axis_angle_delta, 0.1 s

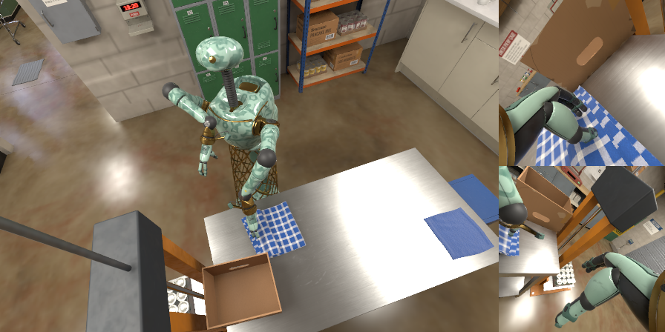R 329 12 259, 0 0 -100, 100 0 0, 81, tips 13 -10 103, 18 89 104, 3 90 105. L 452 270 42, 1 2 -100, -71 -71 -2, 32, tips 13 -17 105, 17 -62 105, 3 -62 105. Camera 722 527 1122, -44 -34 -83, -46 88 -11

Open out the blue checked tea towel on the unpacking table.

right position: 0.0 0.0 0.0; rotation: -0.54 0.84 0.07 0.1
left position: 0.0 0.0 0.0; rotation: -0.20 0.16 -0.97 0.1; thumb: 0.0 0.1 0.0; middle: 0.0 0.0 -0.1
